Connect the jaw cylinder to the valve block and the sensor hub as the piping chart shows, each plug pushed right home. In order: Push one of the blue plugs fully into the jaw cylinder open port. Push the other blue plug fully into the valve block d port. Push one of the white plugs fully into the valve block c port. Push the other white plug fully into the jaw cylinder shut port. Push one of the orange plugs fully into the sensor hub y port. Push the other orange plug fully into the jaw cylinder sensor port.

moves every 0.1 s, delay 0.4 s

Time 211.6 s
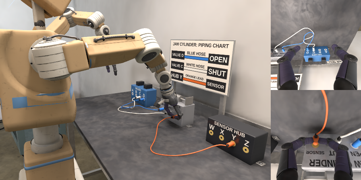C514 R548599480533593518451500587008t500487629i500512630e503510422 L463552547518598510454500589092t500554646i500446647e400474560

Rt500506497i500489494
R499499499
R500499500
R501499500
R503498501t500507496
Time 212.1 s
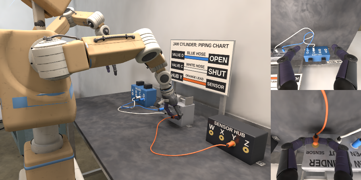C514 R548599480533593518451500587009t500487630i500512630e503510422 L463552547518598510454500589092t500554646i500446647e400474561

R504498501t500509495i500486492
R505499501t500510494i500484490e499509504
R505499501t500511494i500482489
Rt500513492i500480487
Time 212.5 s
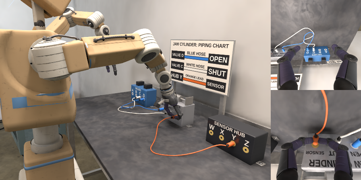C514 R548599480532593518451500587009t500486630i500512630e503510422 L463552547518598510454500589092t500554646i500446647e400474560

R504497501t500514492i500478486
R505498501
R505497502
hold
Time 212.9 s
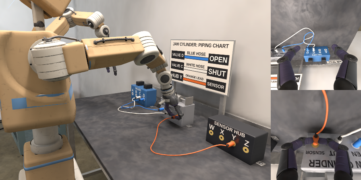C514 R548600481532593518450500587008t500487629i500512630e503512423 L463552547518598510454500589092t500554646i500446647e400475560

R503497501
R504497501
hold
R505498502
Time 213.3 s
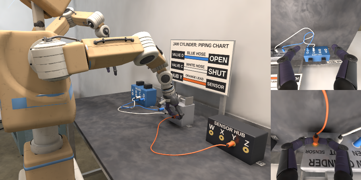C514 R549600481532593518451500587008t500487629i500512630e503512424 L463552547518598510454500589092t500554646i500446647e400475560

hold
R500499499500500500500
R500498499
hold
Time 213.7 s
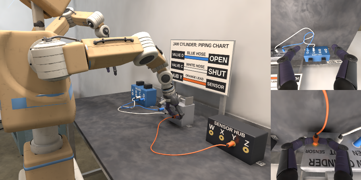C514 R549599481532593518450500587008t500487629i500512630e502513424 L463552547518598510454500589092t500554646i500446647e400475560

hold
hold
hold
R500497499501500499500
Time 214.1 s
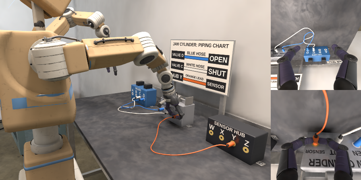C514 R549599481532593518450500587008t500487629i500512630e502513424 L463552547518598510454500589092t500554646i500446647e401475560

hold
R499498499
hold
hold
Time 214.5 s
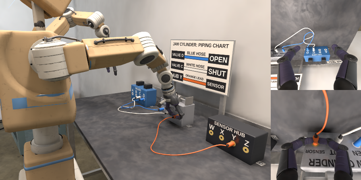C514 R549599481532593518450500587008t500487629i500512630e502512424 L463552547518598510454500589092t500554646i500446647e400475560

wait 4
R498498498
hold
R498499498t500512492i500480487
Rt500511493i500482488
Rt500507496i500487493
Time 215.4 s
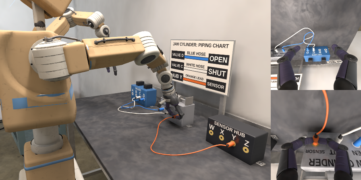C514 R549599481533593518450500587008t500487629i500512630e503512423 L463552547518598510454500589092t500554646i500446647e400474560

Ri500489493
Rt500508495i500486492
R498499498t500510494i500484490
Rt500512493i500482488
Rt500513492i500480487
Rt500510494i500484490
Rt500503498i500494497
Rt500499500i500501500
Rt500497500i500503500
